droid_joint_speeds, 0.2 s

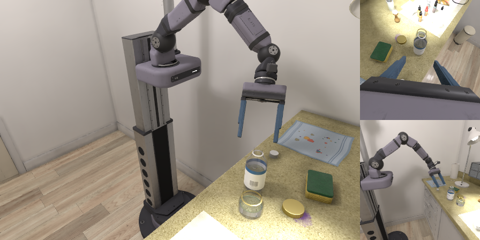R joints -6 45 90 -57 46 110, 608 -103 122, 28 -57 -77, -89 -46 2, 96. Torso joints 930. Camera 914 -699 553, -65 58 -49, 69 72 -5

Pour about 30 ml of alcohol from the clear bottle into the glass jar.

[0.11, 0.23, -0.18, -0.13, -0.09, 0.08, 0.25, 0.000]
